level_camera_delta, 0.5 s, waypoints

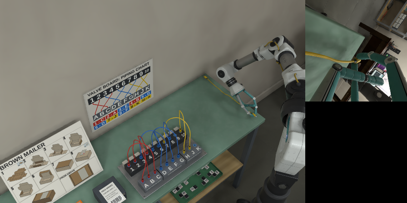R 546 1534 1286, 53 51 -68, 32 -86 -40, 37, tips 0 53 154, 9 3 200, -12 2 200. Base. Camera 1565, -1 74 67, 100 2 0

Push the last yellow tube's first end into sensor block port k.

R401443455526497522485t500500501i492499498m508501498 B500500500
